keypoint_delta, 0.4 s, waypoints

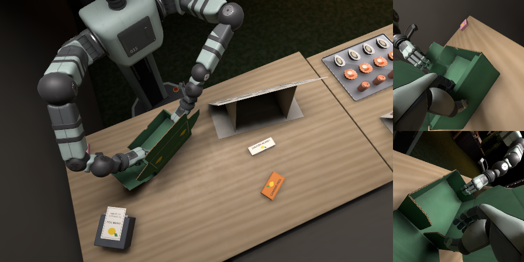R -276 845 204, 9 99 -9, 70 0 72, 28, tips 12 19 104, 17 60 105, 3 60 105, -10 60 102. L -136 897 391, 0 100 -5, 73 4 69, 4, tips 13 -33 104, 18 -51 105, 3 -49 104, -10 -48 102. Base. Camera 1732, -6 93 36, 100 6 0

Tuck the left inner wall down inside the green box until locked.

R497502494496500494502501500t500500500i500501499m500501500r500501500 L500500500496501496503501502t500487496i500506498m501506497r500501499
